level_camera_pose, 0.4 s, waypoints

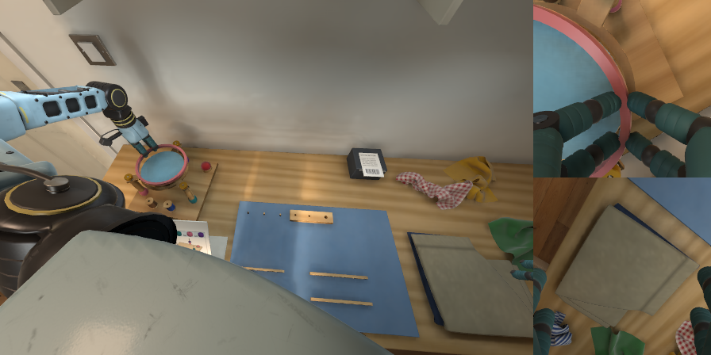R 542 431 5, 0 100 0, -52 0 85, 112, tips 19 -66 131, 19 66 131, -19 66 131, -19 -66 131. L -417 548 463, -1 100 1, -77 -2 64, 2, tips 19 11 128, 19 -8 128, -19 -9 128, -19 10 128. Base. Head 29 57. Camera 719, 0 84 54, 100 0 0
R636608251500600500448500585112t500500500i500500500m500500500r500500500 L396637366499600501423498564002t500500500i500500500m500500500r500500500 B500500500 E500500

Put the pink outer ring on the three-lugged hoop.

L394638366498600501423498564000t500492497i500515492m500517491r500483491 E500499
